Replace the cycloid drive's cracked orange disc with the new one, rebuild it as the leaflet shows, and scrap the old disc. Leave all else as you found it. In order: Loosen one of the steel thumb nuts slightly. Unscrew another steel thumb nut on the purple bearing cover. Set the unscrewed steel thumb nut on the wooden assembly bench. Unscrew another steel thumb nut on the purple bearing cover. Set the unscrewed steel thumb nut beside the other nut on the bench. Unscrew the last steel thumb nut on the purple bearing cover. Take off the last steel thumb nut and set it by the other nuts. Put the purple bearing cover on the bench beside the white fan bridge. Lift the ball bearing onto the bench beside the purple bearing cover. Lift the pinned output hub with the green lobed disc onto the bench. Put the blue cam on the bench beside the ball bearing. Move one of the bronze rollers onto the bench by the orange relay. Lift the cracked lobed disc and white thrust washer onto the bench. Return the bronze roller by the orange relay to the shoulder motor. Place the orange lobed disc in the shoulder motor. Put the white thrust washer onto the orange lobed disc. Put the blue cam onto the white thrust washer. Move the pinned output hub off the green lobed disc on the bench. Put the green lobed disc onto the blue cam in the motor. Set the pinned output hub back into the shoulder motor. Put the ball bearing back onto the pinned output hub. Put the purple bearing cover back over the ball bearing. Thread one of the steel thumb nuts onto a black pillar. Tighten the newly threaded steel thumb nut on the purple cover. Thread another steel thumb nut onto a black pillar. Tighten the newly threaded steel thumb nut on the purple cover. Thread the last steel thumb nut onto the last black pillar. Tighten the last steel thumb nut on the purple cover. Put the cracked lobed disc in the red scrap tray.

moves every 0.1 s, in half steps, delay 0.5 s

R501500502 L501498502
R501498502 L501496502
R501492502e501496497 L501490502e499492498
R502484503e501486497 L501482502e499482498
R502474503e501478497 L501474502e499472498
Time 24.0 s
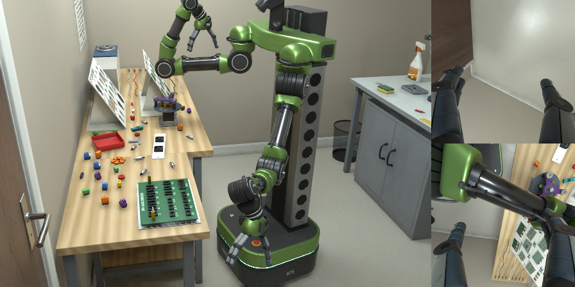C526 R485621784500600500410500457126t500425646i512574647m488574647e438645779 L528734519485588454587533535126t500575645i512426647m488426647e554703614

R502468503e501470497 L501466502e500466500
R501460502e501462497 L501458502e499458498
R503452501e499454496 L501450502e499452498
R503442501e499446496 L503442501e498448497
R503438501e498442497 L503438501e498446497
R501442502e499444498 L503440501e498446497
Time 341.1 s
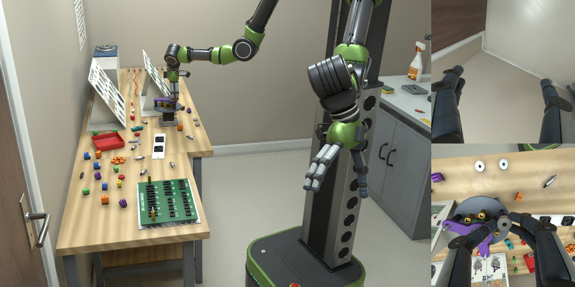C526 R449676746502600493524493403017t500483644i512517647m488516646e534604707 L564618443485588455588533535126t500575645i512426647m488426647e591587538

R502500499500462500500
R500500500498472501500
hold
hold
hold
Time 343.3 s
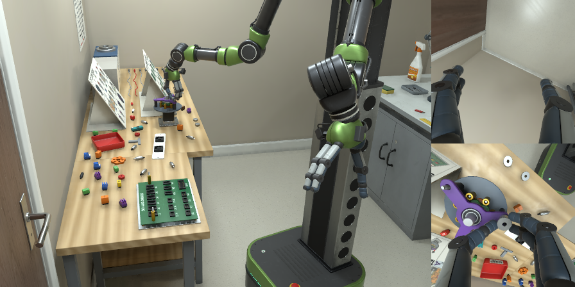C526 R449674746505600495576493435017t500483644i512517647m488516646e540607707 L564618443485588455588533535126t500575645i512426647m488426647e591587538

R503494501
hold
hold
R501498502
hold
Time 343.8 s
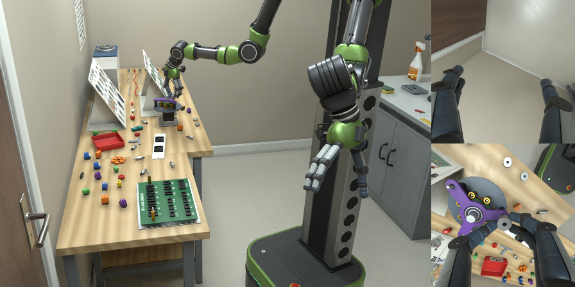C526 R449672746505600495576493435017t500483644i512517647m488516646e540607707 L564618443485588455588533535126t500575645i512426647m488426647e591587538

hold
Rt500507498i500494498m500494498
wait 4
R507496500
R512494496
R519490492
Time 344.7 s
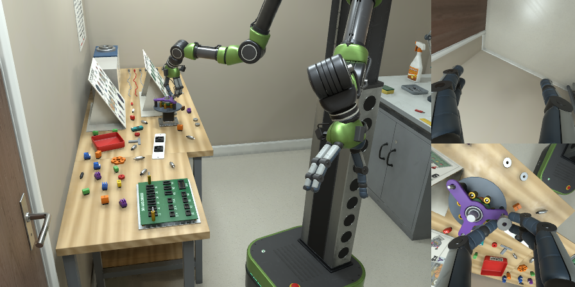C526 R449671746505600495576493435017t500482645i512517647m488516646e540607707 L564618443485588455588533535126t500575645i512426647m488426647e591587538

R525488487
R535488483
R544492479
R553502478500504500500
R563512476500506500500
R573520472500508500500
R576522469500510500500
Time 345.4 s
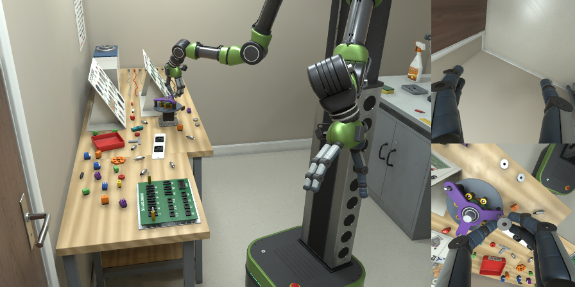C526 R451670745505600495576493435017t500482645i512517647m488516646e543608706 L564618443485588455588533535126t500575645i512426647m488426647e591587538

R574526466499510498500
R566530469499510498500
R555538474
R544544482500504500500
R529552489
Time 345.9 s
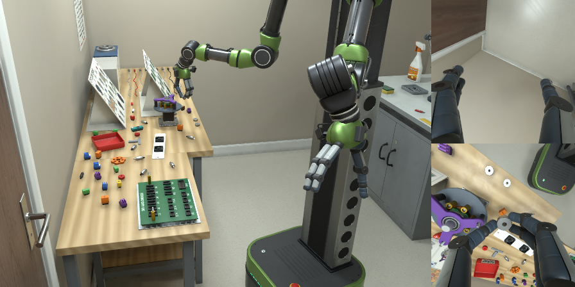C526 R463671739505600495574493433017t500482645i512517647m488516646e555611701 L564618443485588455588533535126t500575645i512426647m488426647e591587538

R520556494500502500500
R510558498
R509558499
R504558499
R504554502
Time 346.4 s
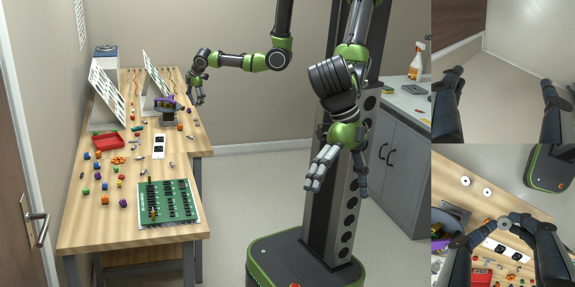C526 R477678732505600495570493428017t500482645i512517647m488516646e568612696 L564618443485588455588533535126t500575645i512426647m488426647e590587538

R502550503
R502544503
R504542502
R504538502
R503534501
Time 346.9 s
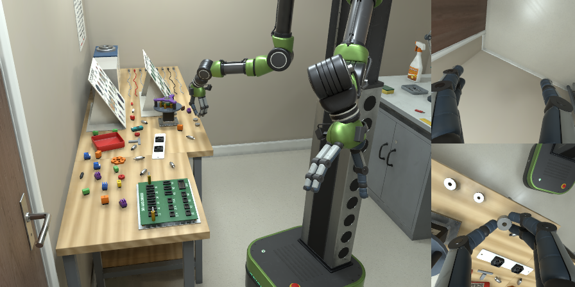C526 R480691731505600495569493428017t500482645i512517647m488516646e569612696 L564618443485588455588533535126t500575645i512426647m488426647e590587538

R501528502
R503524501
R504522502
R504518502
R501514502
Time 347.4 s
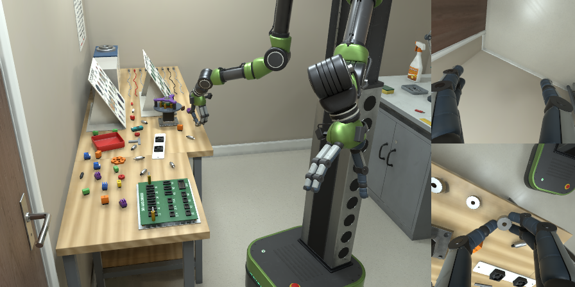C526 R480702731505600495569493428017t500482645i512517647m488516646e566612697 L564618443485588455588533535126t500575645i512426647m488426647e590587538

R501510502
R501508502
hold
hold
hold
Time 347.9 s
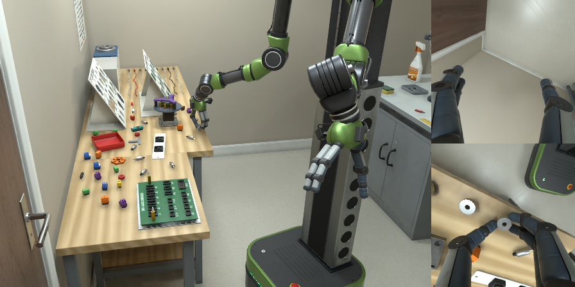C526 R481707731505600495569493428017t500482645i512517647m488516646e564611697 L564618443485588455588533535126t500575645i512426647m488426647e591587538

Rt500506499i500495499m500496499
Rt500502500i500498500m500499500
Rt500499500i500501500m500501500
Rt500498500i500502500m500502500
Rt500497499i500503499m500503499
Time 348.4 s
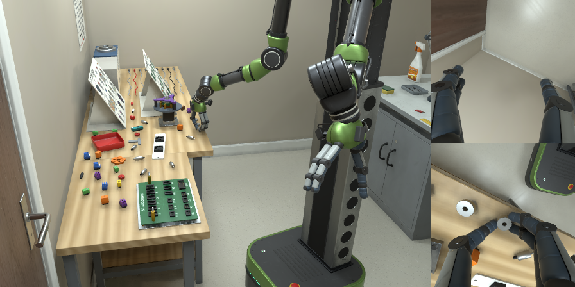C526 R481709731505600495569493428017t500482645i512517647m488516646e563611698 L564618443485588455588533535126t500575645i512426647m488426647e591587538

Rt500496500i500504500m500504500
Rt500494500i500505500m500506500
hold
Rm500504500
hold
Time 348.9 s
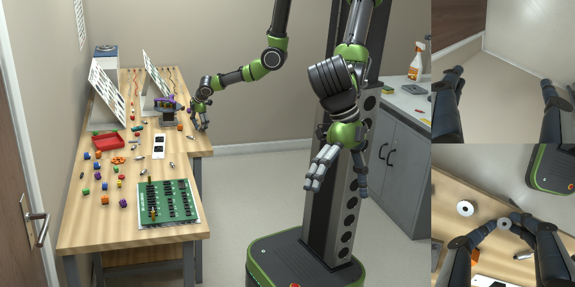C526 R481709731505600495569493428021t500480645i512519647m488518647e563611698 L564618443485588455588533535126t500575645i512426647m488426647e591587538

hold
hold
hold
hold
hold
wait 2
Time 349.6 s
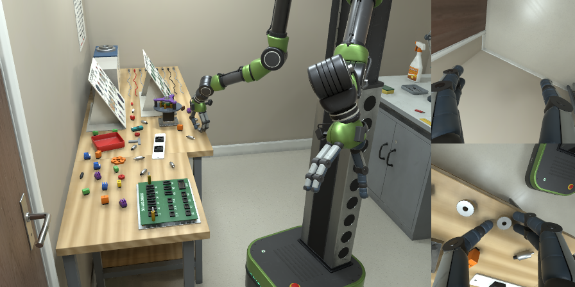C526 R481709731505600495569493428034t500474645i512525647m488525646e563611698 L564618443485588455588533535126t500575645i512426647m488426647e590587538

R500494500
R500488500
R500480500
R501472502
R499460503
R499452503
R499440506501500502500
R497436507501502502500
R497452507
hold
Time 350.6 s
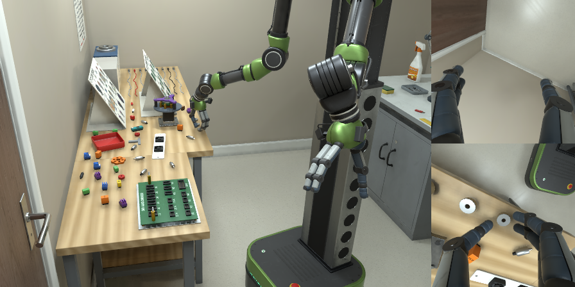C526 R481706731505600495569493428034t500474645i512525647m488525646e564611697 L564618443485588455588533535126t500575645i512426647m488426647e590587538

hold
hold
hold
hold
hold
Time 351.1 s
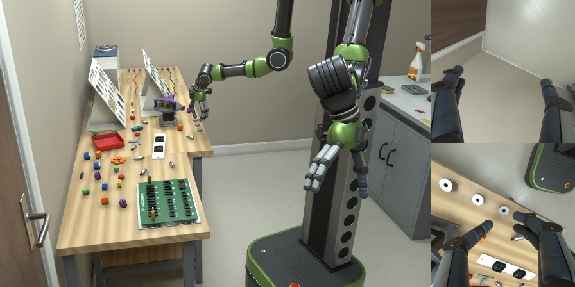C526 R480694732504600496568494427034t500474645i512525647m488525646e569612696 L564618443485588455588533535126t500575645i512426647m488426647e590587538

R501500504
hold
hold
R501502502
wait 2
R495468503501502502500t500491500i500509499m500509500
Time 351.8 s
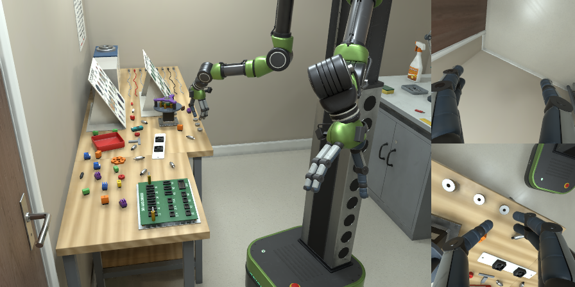C526 R480693732504600496568494427034t500474645i512525647m488525646e568612696 L564618443485588455588533535126t500575645i512426647m488426647e590587538

R492438506504504502500t500483500i500517499m500517500
R488416508505504504500t500476500i500524500m500524500
R488414508505504504500t500474500i500527500m500527500
R484420511503504505500
R479430515502504503500
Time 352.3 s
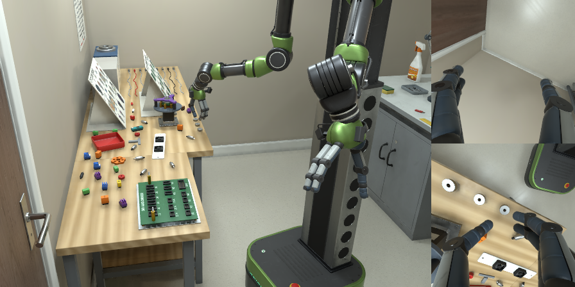C526 R480693732504600496568494427034t500474645i512525647m488525646e568612696 L564618443485588455588533535126t500575645i512426647m488426647e590587538

R468442520
R458454527501502502500
R445468533t500499500
R438482541
R429490545
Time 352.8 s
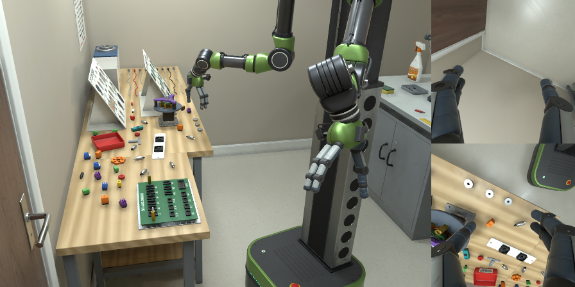C526 R476676734500600499566499425098t500442646i512557647m488557647e570612695 L564618443485588455588533535126t500575645i512426647m488426647e590587538

R424494545
R428496543
R435498540
R445498536
R452498533
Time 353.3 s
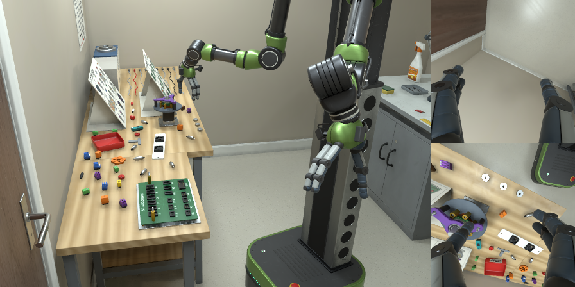C526 R465668740500600500565500424102t500440645i512559647m488559647e560611699 L564618443485588455588533535126t500575645i512426647m488426647e590587538

R461498527
R469498522
R477498516
R485498513
R493498507
